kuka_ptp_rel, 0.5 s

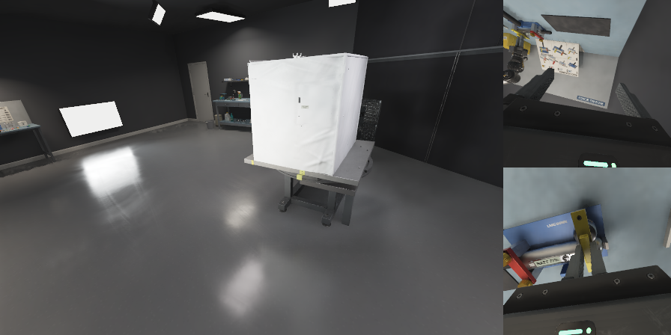R joints 92 4 -127 58 -59 21 -19, 636 -138 75, 0 0 -100, -21 -98 0, 13. L joints 102 116 -107 118 -30 20 70, 395 530 271, 77 -44 -45, 50 87 0, 110. Torso joints 824. Base. Camera -403 8 746, -83 -37 -41, -38 92 -6

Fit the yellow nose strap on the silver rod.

R: PTP_REL {A1 -0.02, A2 -0.05, A3 -0.16, A4 -0.25, A5 -0.06, A6 0.33, A7 -0.32}
R: GRIP(25.8)
L: PTP_REL {A1 0.01, A2 -0.02, A3 0.03, A4 0.17, A5 -0.01, A6 -0.19, A7 0.08}
